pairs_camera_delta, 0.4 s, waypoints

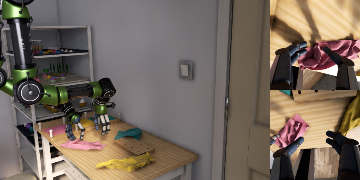R -171 199 1345, 2 98 21, 60 15 -79, 60, tips 0 -39 146, 12 38 146, -12 37 147. L -329 270 1518, 18 97 13, 88 -10 -47, 44, tips 0 31 145, 12 -30 147, -12 -30 146. Base. Camera 1383, -3 -98 -21

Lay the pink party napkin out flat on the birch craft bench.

R: position x=+0 y=+0 z=+0 grip=+1 thumb thumb_x=+0 thumb_y=+0 thumb_z=+0 index index_x=+0 index_y=+0 index_z=+0 middle middle_x=+0 middle_y=+0 middle_z=+0 | L: position x=+1 y=+3 z=-1 rotation rx=+0.8 ry=-0.1 rz=+1.6 grip=+1 thumb thumb_x=+0 thumb_y=+1 thumb_z=+0 index index_x=+0 index_y=+1 index_z=+0 middle middle_x=+0 middle_y=-1 middle_z=+1 | base forward=+0 left=+0 turn_left=+0.0
